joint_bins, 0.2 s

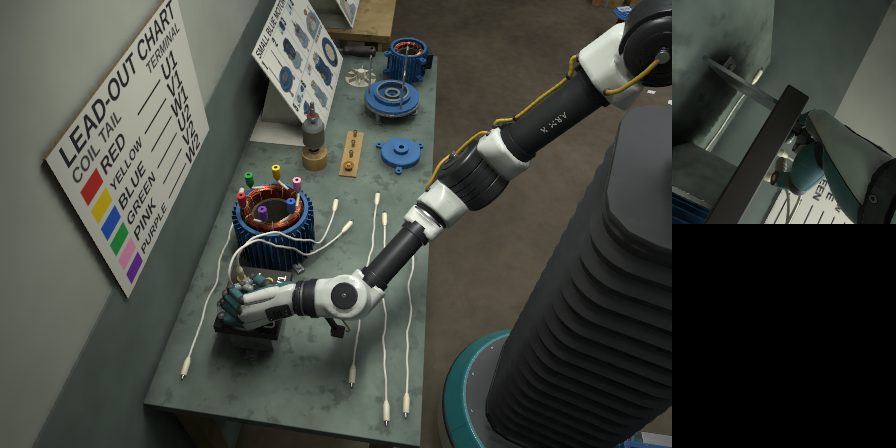R joints 7 33 51 -64 -48 31, 382 -693 127, -29 -94 -17, 96 -29 -4, 14, tips 17 27 106, 17 67 108, 6 44 73, -10 41 64, -22 40 58. Torso joints 458. Base. Camera 752 -300 911, -58 -28 -77, -44 90 0

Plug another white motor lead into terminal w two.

125 125 142 134 120 116 34 128 128 128 128 128 128 128 128 128 128 128 129 128 128 128 128 128 128 128
